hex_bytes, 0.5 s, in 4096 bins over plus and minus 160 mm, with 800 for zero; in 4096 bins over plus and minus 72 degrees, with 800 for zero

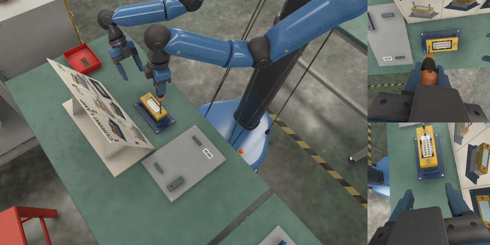R -164 872 705, 37 82 -44, -76 0 -65, 68. L -45 751 549, 0 100 -1, -38 1 93, 31. Base. Camera 1824, 5 88 48, 100 -5 0

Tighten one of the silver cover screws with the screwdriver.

80080080080080080047C808809801805803B30FEB800800800
